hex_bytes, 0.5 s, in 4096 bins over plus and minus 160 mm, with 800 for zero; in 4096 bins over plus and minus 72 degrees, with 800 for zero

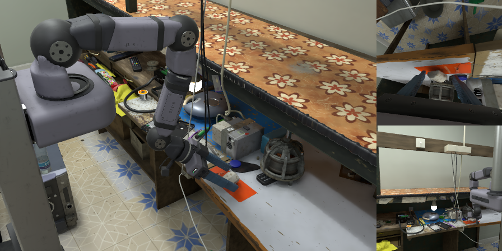R 131 764 897, 79 61 9, -12 0 99, 88. Camera 787, 0 54 84, 100 0 0

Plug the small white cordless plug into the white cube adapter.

8077FE7F78447E183B4F8
